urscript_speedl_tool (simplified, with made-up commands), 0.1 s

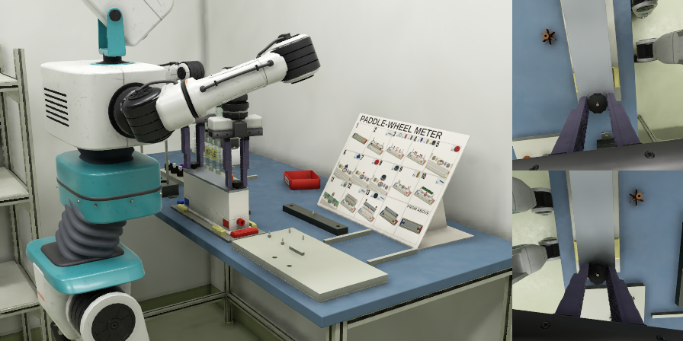R -53 410 1535, 0 100 0, 94 0 33, 29. L -182 410 1742, 0 100 0, -84 0 -54, 29. Base. Camera 550, 0 24 97, 100 1 0

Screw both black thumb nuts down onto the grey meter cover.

right: speedl(in_tool([0.000, 0.000, 0.000, 0.00, 0.00, 2.12]), a=5)
right: rq_move(209)
left: speedl(in_tool([0.000, 0.000, 0.000, 0.00, -0.01, 2.12]), a=5)
left: rq_move(208)
set_base([0.000, 0.000, 0.00])
